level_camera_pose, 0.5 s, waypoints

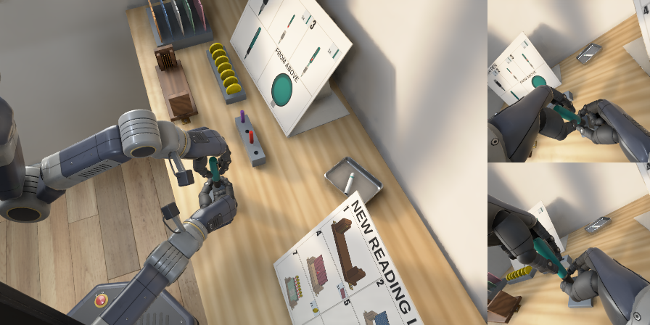R -114 818 470, -13 34 93, 99 0 14, 1, tips 17 35 124, 16 59 125, 6 45 62, -10 43 56, -22 42 51. L -112 761 467, -1 100 0, -84 -1 -54, 10, tips 16 -34 124, 24 -60 125, 6 -58 125, -10 -43 56, -22 -42 51. Base. Camera 1666, -5 84 54, 100 6 0
R472704367487534593599500514001t500500500i500500500m500500500r500500500l500500500 L472690367499600500416499446010t500500500i500500500m500500500r500500500l500500500 B500500500

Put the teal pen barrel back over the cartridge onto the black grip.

R472704367487534593599500514000t502526489i505472486r500500499l500500499 L472691367499600500404499529000t500491497i499505498m500502499r500501500
